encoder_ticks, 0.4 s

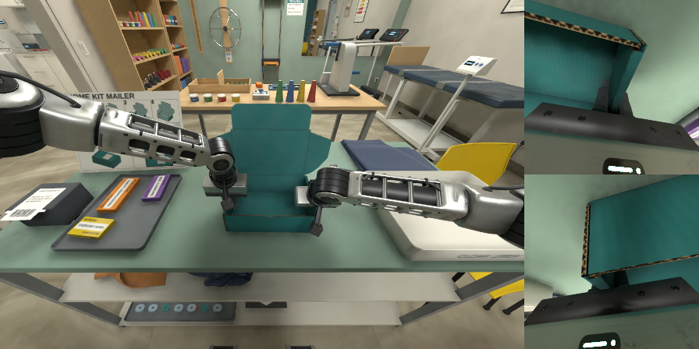R joints 70 42 -88 112 43 -77 76, 484 -142 25, 49 -1 -87, 1 100 0, 9. L joints 103 22 -125 94 91 -56 71, 485 97 28, 18 0 -98, 1 100 1, 11. Torso joints 326. Base. Head 0 40. Camera 124 0 449, 77 0 -64, 0 -100 0
2842,2521,1042,3322,2537,1174,2917,9,3223,2294,628,3121,3079,1405,2855,11,326,0,0,2048,2048,2503

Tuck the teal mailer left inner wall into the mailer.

2837,2519,1037,3323,2524,1183,2922,0,3222,2316,632,3133,3075,1416,2847,0,326,0,0,2048,2047,2503
